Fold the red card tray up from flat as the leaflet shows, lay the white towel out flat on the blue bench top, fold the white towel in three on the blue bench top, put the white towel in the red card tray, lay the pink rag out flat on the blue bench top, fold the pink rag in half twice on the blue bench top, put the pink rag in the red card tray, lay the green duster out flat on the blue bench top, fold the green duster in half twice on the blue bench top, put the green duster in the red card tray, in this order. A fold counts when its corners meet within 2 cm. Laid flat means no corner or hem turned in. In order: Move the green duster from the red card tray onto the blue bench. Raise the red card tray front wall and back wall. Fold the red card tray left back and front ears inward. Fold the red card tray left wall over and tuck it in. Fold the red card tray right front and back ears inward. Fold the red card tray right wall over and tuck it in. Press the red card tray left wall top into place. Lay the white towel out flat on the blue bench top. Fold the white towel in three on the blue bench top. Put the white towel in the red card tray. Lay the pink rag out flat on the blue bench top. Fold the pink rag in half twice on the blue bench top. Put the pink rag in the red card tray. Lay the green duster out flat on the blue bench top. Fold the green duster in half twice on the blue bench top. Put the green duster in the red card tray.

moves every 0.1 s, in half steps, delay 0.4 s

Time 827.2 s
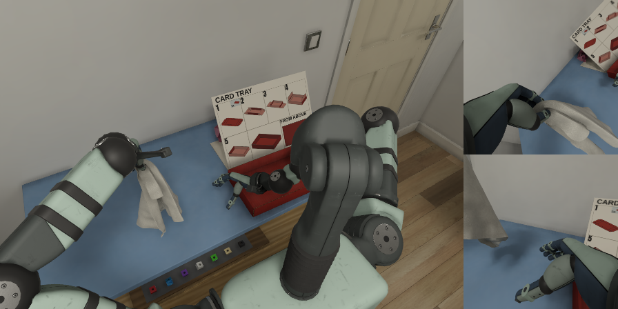C545 R493696398434570473453490588079t512493604i518586605m503585605r489586602e595626401 L446641376510599512540507409000t514463602i518452604m503453604r490455602e432596282

R496494501498504507500t500501500i500498500m500499500r500499500 L500498498498490500500e501498514
R492488502495508512500t500502500m500498500 L498498499498478500500e504494526
R491486504493508512500t500505501i500498501r500498500 L500498500498472500500
R491484504491508513500t500510501i500495501m500497500r500497500 L500498500496472501500
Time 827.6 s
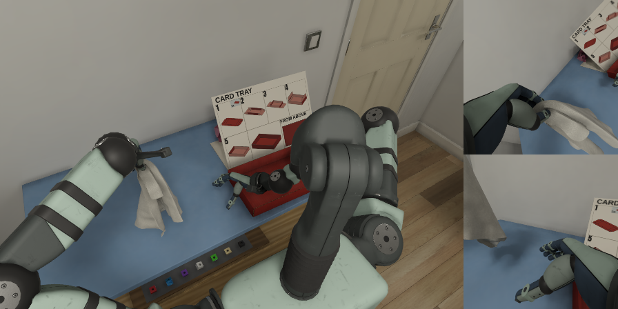C545 R493696398434570473453490588079t512493604i518586605m503585605r489586602e595626401 L446641376510599512540507409000t514463602i518452604m503453604r490455602e432596282

R491486504491510513500t500502500i500499500m500499500r500498500 L500496498496472501500
R491486504493510512500t500506501i500496500m500498500r500498500 L499496496498474500500
R491486504493510512500t500497499i500503499 L499496496498474500500
R490486502493510512500t500499499i500499499m500498500r500498500 L499498496496472501500
